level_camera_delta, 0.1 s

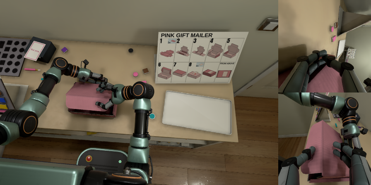R -181 834 287, -84 53 9, 10 -2 100, 45, tips 0 -33 146, 12 30 146, -12 30 147. L -183 937 411, 84 54 -7, 54 -84 -5, 0, tips 0 2 143, 12 -3 145, -12 -3 145. Base. Camera 1004, 0 94 34, 100 0 0

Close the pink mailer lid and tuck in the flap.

R499514495516500499498t500503500i500500500m500499500 L500500501t500487492i500511495m500511495 B500500500
